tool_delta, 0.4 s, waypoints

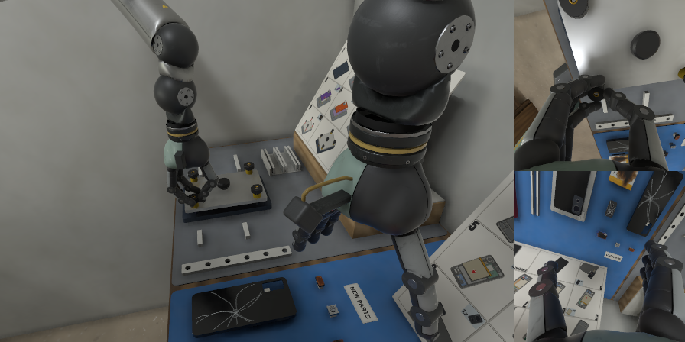R 100 271 225, 0 100 0, -57 0 82, 126, tips 0 -75 145, 23 74 147, 0 74 147, -23 74 147. L -157 398 552, 0 100 0, 100 0 -7, 19, tips 0 15 144, 23 -1 142, 0 -22 148, -23 -2 142. Base. Camera 464, -3 53 85, 100 5 0

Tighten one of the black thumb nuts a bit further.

R500500500t500500500i500500500m500500500r500500500 L498493501499500536485t500480490i500500500m500524491r500500500 B500500500
